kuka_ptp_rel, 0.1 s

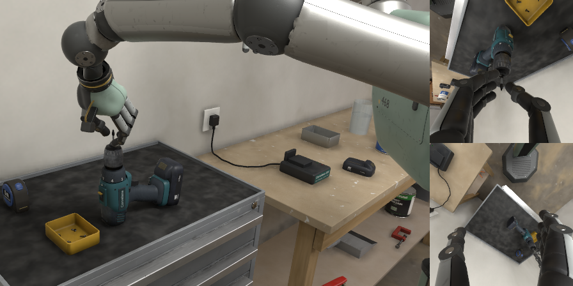R joints -1 137 32 123 -79 53 53, 369 -317 412, 0 0 -100, 0 100 0, 126, tips 0 -75 145, 23 74 147, 0 74 147, -23 74 147. L joints 106 -6 -123 47 -37 55 -21, 664 -137 227, -10 -52 -85, 98 -19 0, 14, tips 0 16 145, 23 -13 147, 0 -16 146, -23 -16 146. Torso joints 880. Camera 501 738 559, -6 -93 -36, -100 3 9

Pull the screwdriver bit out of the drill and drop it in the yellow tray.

L: GRIP(6.4)
L: SET_thumb({thumb_x 0.0, thumb_y -1.4, thumb_z 0.0})
L: SET_index({index_x 0.0, index_y 1.4, index_z 0.0})
L: SET_middle({middle_x 0.0, middle_y 1.1, middle_z 0.0})
L: SET_ring({ring_x 0.0, ring_y 1.1, ring_z 0.0})
